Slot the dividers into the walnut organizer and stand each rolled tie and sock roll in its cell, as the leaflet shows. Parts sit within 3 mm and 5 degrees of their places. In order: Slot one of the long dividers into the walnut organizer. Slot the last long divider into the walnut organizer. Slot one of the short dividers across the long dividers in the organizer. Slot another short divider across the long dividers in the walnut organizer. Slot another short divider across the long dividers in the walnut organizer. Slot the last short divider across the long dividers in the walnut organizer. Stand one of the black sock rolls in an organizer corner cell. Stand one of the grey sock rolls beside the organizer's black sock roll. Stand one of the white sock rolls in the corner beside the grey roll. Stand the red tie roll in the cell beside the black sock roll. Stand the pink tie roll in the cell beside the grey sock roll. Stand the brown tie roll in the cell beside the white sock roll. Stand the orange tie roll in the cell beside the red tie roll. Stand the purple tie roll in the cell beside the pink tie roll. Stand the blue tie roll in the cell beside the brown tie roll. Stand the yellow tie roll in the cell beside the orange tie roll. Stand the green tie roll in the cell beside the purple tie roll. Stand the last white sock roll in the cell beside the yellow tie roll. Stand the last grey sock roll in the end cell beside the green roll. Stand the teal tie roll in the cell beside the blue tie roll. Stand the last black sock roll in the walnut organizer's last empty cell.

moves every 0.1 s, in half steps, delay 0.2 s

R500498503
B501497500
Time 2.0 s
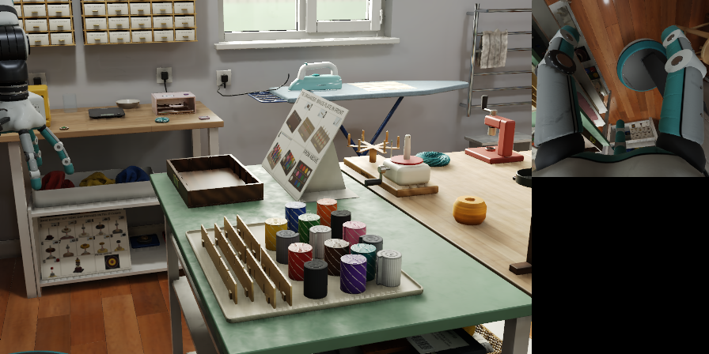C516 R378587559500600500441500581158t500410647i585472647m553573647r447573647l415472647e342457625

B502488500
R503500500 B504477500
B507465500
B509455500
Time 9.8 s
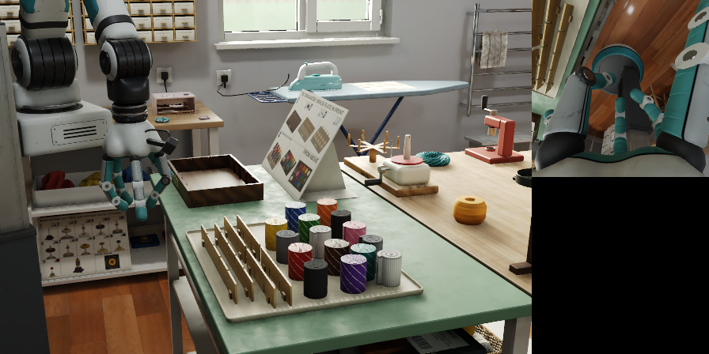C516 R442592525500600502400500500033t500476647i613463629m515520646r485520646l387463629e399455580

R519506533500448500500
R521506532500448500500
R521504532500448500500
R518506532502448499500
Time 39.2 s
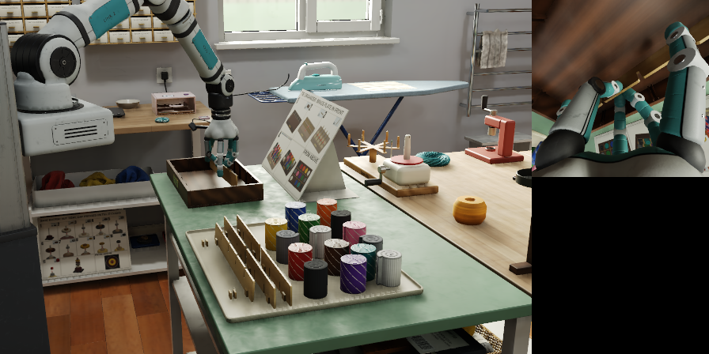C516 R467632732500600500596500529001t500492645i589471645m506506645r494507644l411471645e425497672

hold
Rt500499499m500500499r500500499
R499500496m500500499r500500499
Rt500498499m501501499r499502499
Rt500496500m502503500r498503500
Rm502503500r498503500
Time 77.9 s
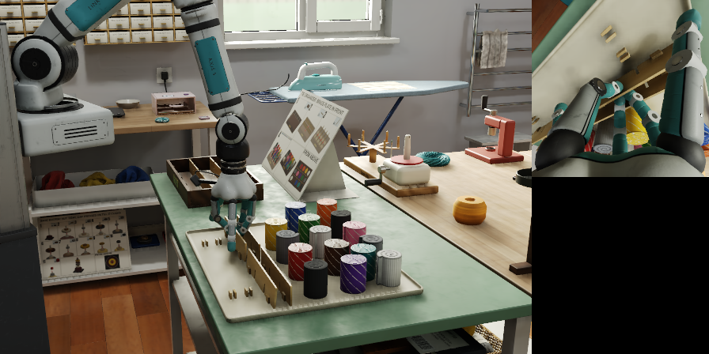C516 R482638603500600500596500528000t500493645i600468640m505506647r494506647l401468640e446479604

R497490500m484478479r516480482l504502502
R497484500
R497480500
R498480501
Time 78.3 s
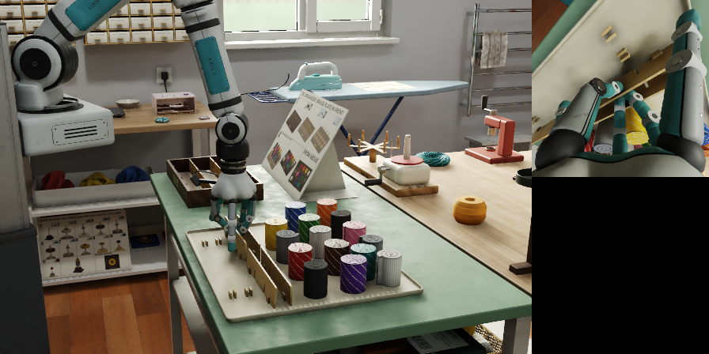C516 R482637603500600500596500528000t500493645i600468640m505506647r494506647l407470644e446479604

R500480500
R499478498
R496468501
R492454503m484477479r516481483l502500501
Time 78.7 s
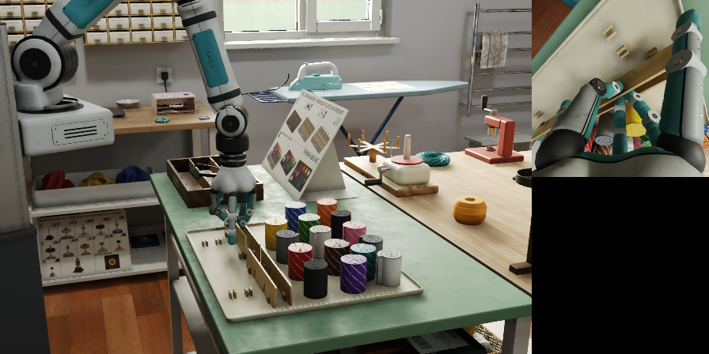C516 R482633603500600500596500528000t500493645i600468640m505506647r494507647l409471645e443476605

R487440509
R483436517
R482452530
R482472540
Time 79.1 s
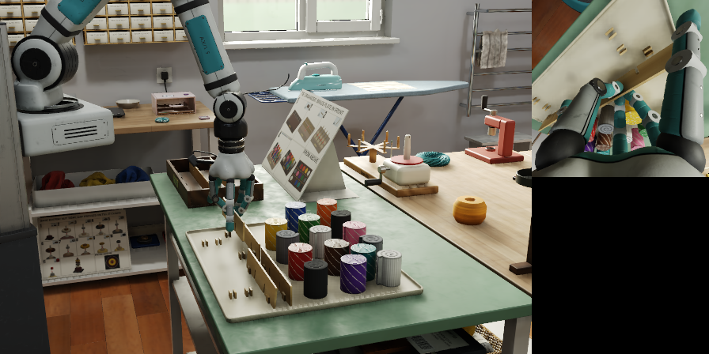C516 R481624604500600500596500528000t500493645i600468640m505506647r494507647l411471645e436469605

R483484552501490502500
R483486562500480500500
R482486574502474499500
R481488583502470499500
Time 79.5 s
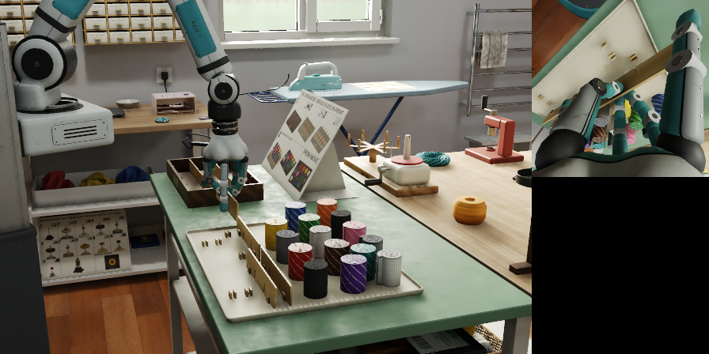C516 R477617613500600500595500531000t500493645i600468640m505506647r494507647l411471645e429464610

R481490593503470500500t499525481m483476478
R480490598503470500500
R481492600503470500500
R481494600502470499500
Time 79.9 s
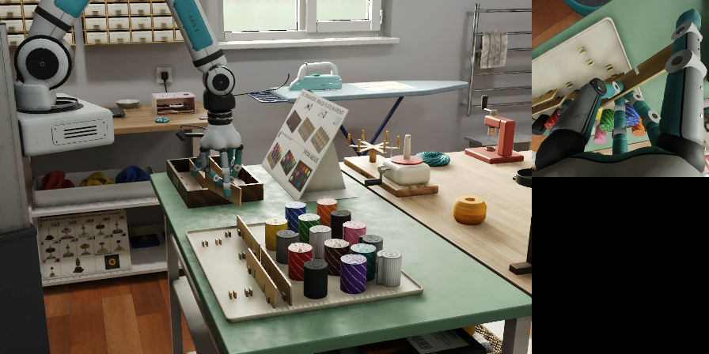C516 R473614631500600501586499550000t500493645i600468640m505506647r494507647l411471646e425462619

R481496600503470500500
R483498599503470500500t499524481m483476477r515482483
R483498593504470499500
R484496591504470499500
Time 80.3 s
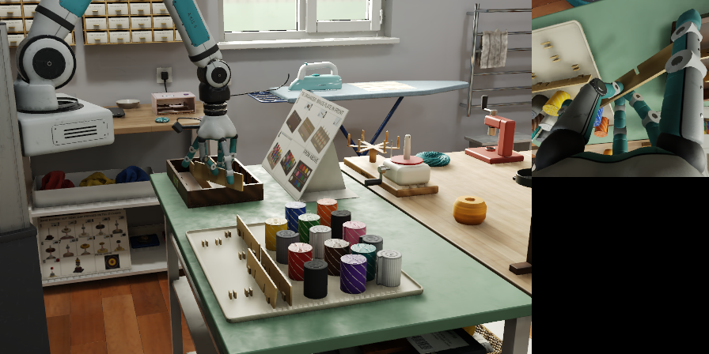C516 R469613653500600501573499568000t500493645i600468640m505507647r494507647l411471646e422463629

R483498586503472500500t499524481r515482484
R485500585503472500500t499524482
R486500584503470500500t499524482
R489500584503470500500t499524482m483475477
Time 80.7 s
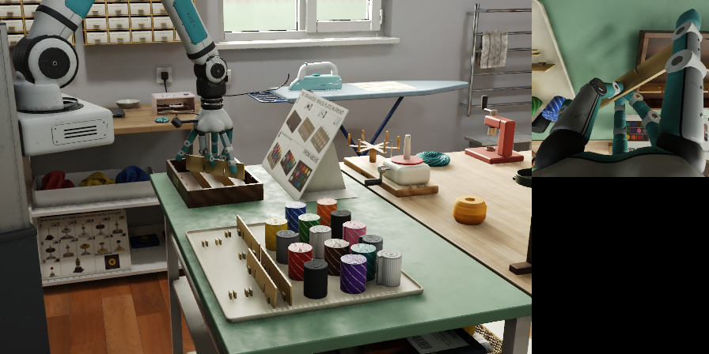C516 R465613673500600502556498583000t500493645i600468640m505507647r494507647l411471646e420465638

R489500584503470500500t499524482
R488502583503470500500t499524482
R488502583503470500500t499524482r515483485
R488502585503470500500t499524482
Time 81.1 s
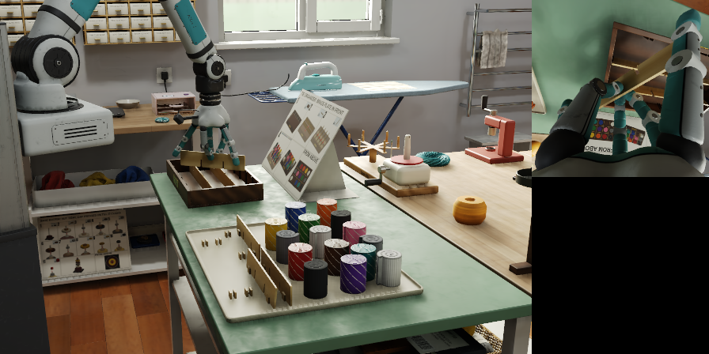C516 R462613692499600503536497593000t500493645i600468640m505506647r494507647l411471646e419469647

R488504585503470500500t499524481m483475476
R489506584503470500500t498524481
R487506581503472500500t498524481
R487506581503472500500t498524482
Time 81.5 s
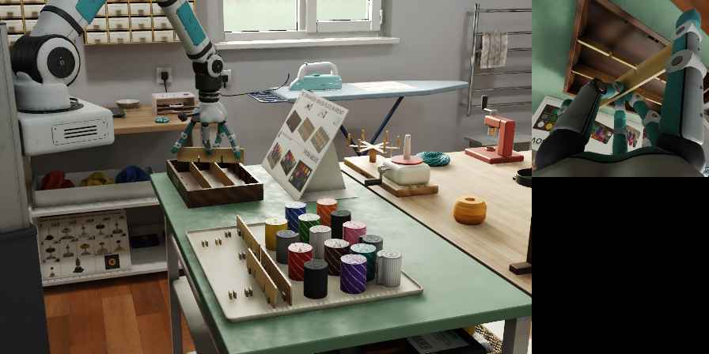C516 R459615711498600504514496599000t500493645i600468640m505506647r494507647l411471646e418475657

R486508579503470500500t498524482
R483510579503470500500t498524482
R482512577503470500500t498524482
R481512576503472500500t498524481
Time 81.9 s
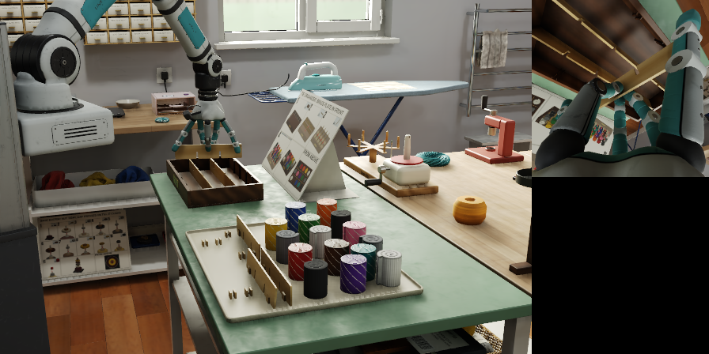C516 R456617730497600504492496600000t500493645i600468640m505506647r494507647l411471646e418483666

R480518568503478500500t498524481
R482522560503486500500t498524481
R485520548t498524481
R489516533t498524481m483474475
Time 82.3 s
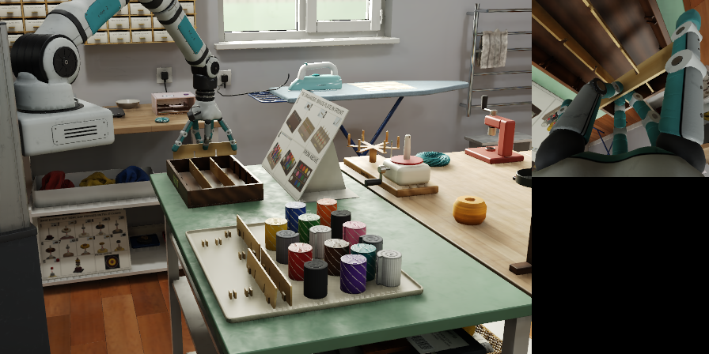C516 R452620746495600504472495596000t500493645i600468640m505506647r494507647l411471646e416493674

R493508515t498524481
Rt498524482r514484486
Rt498524482
R500498497t498524482
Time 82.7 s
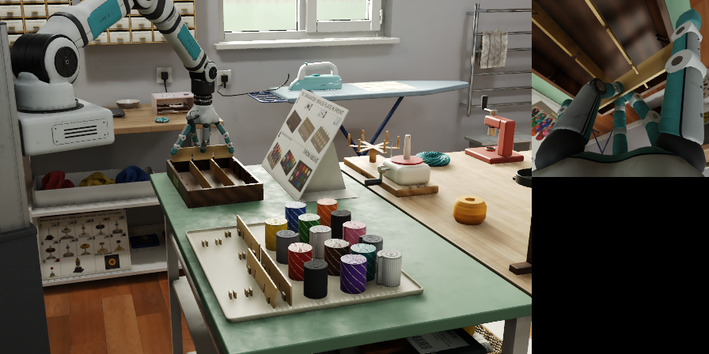C516 R449624754495600505470494595000t500493645i600468640m505506647r494507647l411471646e415499679

Rt498524482
R500498497t498524481m482474475
R502500496t498524481
R504502495503500500500t498524481
R504504495506500501500t498524481
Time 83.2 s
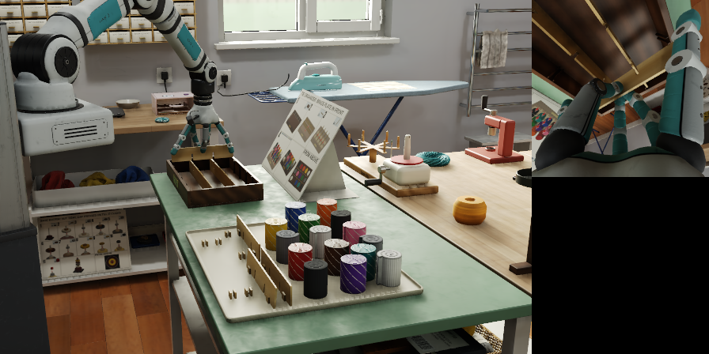C516 R449624754495600505470494595000t500493645i600468640m505506647r494507647l411471646e415499679

R504504495t498524481
R502504496504500502500t498524481m482474474
R502504499t498524481
R500502497t498524481
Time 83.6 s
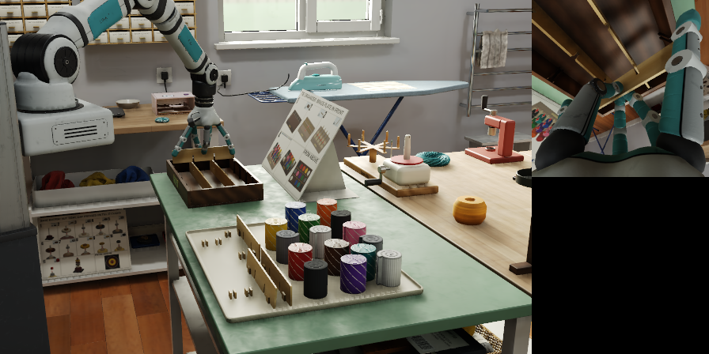C516 R450625754495600507470491595000t500493645i600468640m505506647r494507647l411471646e416499678

R500500497t498524482r514485487
Rt497524482
Rt497524482
Rt497524482
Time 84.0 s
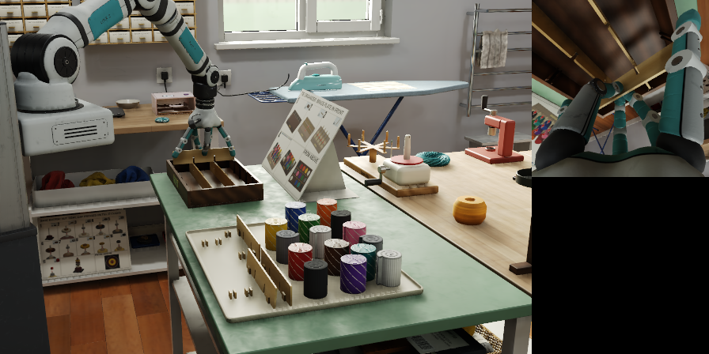C516 R450627754494599508470490595000t500493645i600468640m505506647r494507647l411471646e417500678

Rt497524482
Rt497524482m482473474
R499496496t497524482
R501496494t497524481
Rt497524481
Rt497524481m482473473
Rt497524481
Rt497524481
